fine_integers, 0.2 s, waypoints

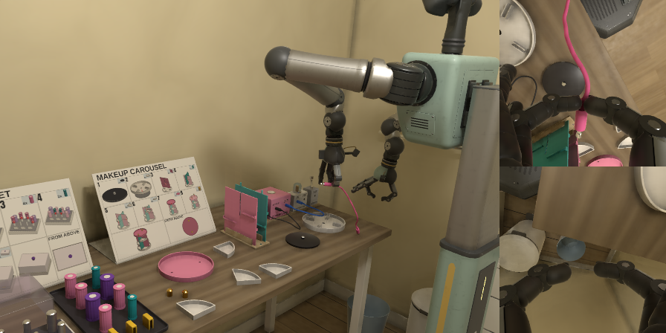R 342 -168 894, 14 5 -99, 87 48 15, 22, tips 0 -21 129, 23 103 129, 0 19 130, -23 102 129. L 322 163 1013, -9 -2 -100, -84 54 7, 1, tips 0 10 129, 23 -77 145, 0 -9 131, -23 -78 145. Base. Camera -628 1398 1492, 72 -64 -27, -65 -76 6
34163,-16849,89361,15522,26171,1767,2180,0,-2081,12882,2303,10283,12885,0,1869,13024,-2303,10228,12909,32204,16278,101268,14680,-26756,-445,124,0,1034,12906,2303,-7698,14530,0,-860,13099,-2303,-7769,14517,0,0,0

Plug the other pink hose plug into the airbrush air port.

33470,-13367,88595,15878,25957,2039,2193,0,-2069,12887,2303,10275,12893,0,1858,13031,-2303,10236,12900,30769,19761,98910,15789,-26537,-245,0,0,591,12648,2303,-7773,14538,0,-113,12693,-2303,-7762,14523,-20,1,1
